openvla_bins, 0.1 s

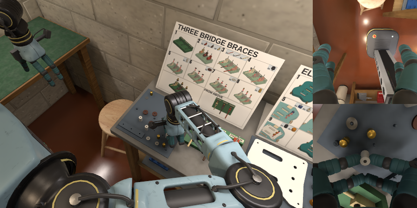R 60 126 762, -2 59 81, -23 -79 57, 8, tips 19 -12 109, 19 13 109, -19 6 108, -19 -6 108. L -404 -113 696, -2 59 81, 86 43 -29, 112, tips 19 66 131, 19 -66 131, -19 -66 131, -19 66 131. Base. Camera 1553, 2 -59 -81

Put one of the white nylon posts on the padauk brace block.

139 122 117 128 128 128 0 128 128 128 128 128 128 128 128 128 128 128 128 128 128 128 128 128 128 255 128 128 128 128 128 128 128 128 128 128 128 128 128 128 128
